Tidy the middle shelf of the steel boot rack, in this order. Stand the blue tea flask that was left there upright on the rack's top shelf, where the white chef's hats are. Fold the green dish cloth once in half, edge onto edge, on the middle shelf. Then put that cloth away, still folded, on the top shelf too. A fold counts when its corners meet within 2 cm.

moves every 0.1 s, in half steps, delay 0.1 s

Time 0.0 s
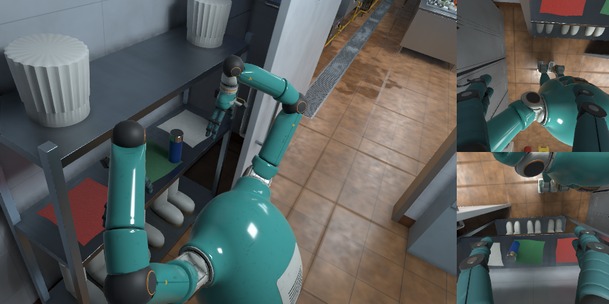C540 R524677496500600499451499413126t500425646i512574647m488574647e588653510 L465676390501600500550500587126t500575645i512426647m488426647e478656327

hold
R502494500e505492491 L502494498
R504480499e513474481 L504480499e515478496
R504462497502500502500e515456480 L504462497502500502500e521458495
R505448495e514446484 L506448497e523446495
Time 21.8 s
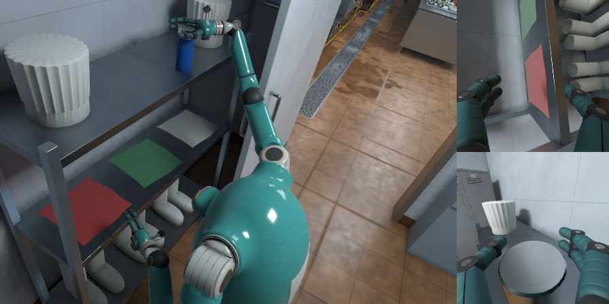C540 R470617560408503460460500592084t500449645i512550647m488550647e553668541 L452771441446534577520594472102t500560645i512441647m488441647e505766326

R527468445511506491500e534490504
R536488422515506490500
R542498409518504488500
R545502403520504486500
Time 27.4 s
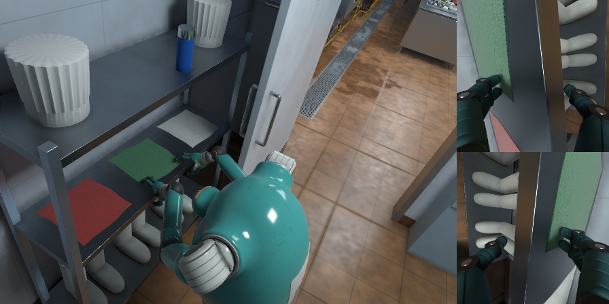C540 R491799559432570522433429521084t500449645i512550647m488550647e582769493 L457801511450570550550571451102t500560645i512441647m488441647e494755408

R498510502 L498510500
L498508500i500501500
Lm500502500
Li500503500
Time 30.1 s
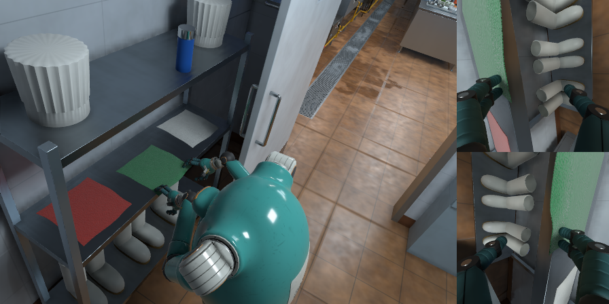C540 R503799552432570522434428521083t500449645i512548646m488549647e593770486 L475801502449570550550572451100t500560645i512443647m488443647e499763398

R498486502501498504500i500500501e497502496 L500486502504500503500
R498490500503500508500i500503500m500502500e500502486 L498490502507500507500i500497500m500497499
R496496497504500515500m500503500e507502481 L497492504511500509500i500495499m500495499
R496496497506500519500 L497492506514500514500
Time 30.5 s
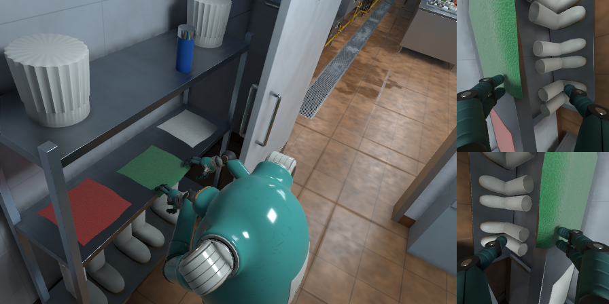C540 R503796552429566523437425520082t500449645i512548647m488547647e594771484 L475798502447566553547575454099t500560645i512445647m488445648e499763397

R496498497507500521500m500502500 L499494506516500516500
R494494499509500525500 L497492508518500518500
R494494499508500529500 L497490508521500521500i500499500
R496494499508498529500 L497490508521500521500
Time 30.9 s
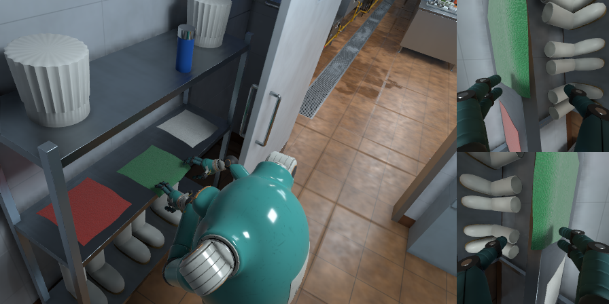C540 R501795552418552526451414515083t500449645i512550647m488549647e596771479 L474796504439552560537585463102t500560645i512441646m488441647e500765394

R494494499509498525500 L499492508520500519500
R494494497507500523500 L499492508516500516500
R496496497506500519500 L497494506514500514500
R498498500504500513500 L497494504511500509500
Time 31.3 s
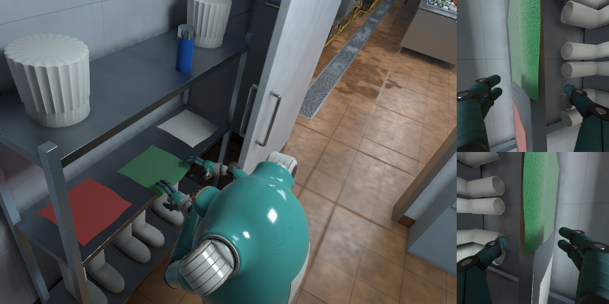C540 R500793552410534528467406510083t500449645i512550647m488549647e598771476 L473794505433535566525594476102t500560645i512441646m488441647e501765394

L500498502
hold
hold
R498502500t500502500i500499500 L498502500t500499500i500501500
